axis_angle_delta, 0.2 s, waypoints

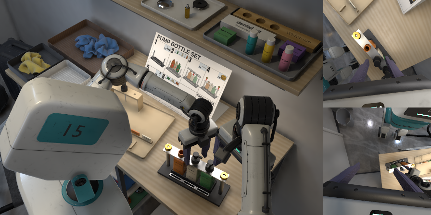R 395 -194 470, 0 0 -100, 0 100 0, 128. L 489 67 167, 0 0 -100, 99 -11 0, 62. Base. Camera 16 -464 1226, 35 57 -74, 84 -54 -1

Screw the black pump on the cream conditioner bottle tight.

right position: 0.0 0.0 0.0
left position: 0.1 -0.1 -0.8; rotation: 0.00 0.00 1.00 16.0; gripper: 2.6
base: 0.0 0.0 0.0
